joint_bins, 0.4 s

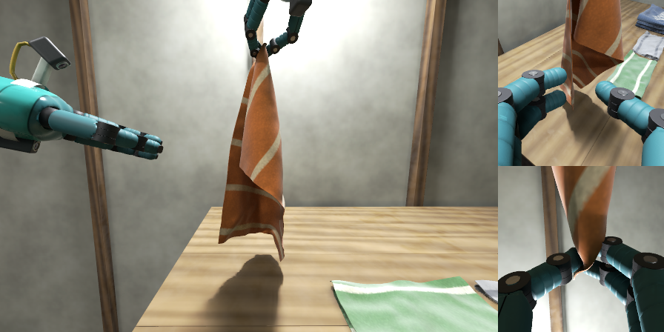R joints 102 51 -53 113 -129 84 158, 543 -30 1294, 88 23 -41, -25 97 0, 0, tips 0 -4 143, 12 6 145, -12 6 146. L joints 48 91 -42 129 -65 14 -115, 444 146 1110, 51 -80 -31, -84 -54 0, 26, tips 0 22 145, 12 -21 147, -12 -21 147. Torso joints 486. Base. Head 0 6. Camera 200 0 1107, 99 0 -11, 0 -100 0

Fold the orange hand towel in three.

161 145 83 129 144 100 150 0 128 128 128 128 128 128 128 128 128 128 128 128 128 128 128 128 53 128 128 128 128 128 128 128 128 128 128 128 128 128 128 128
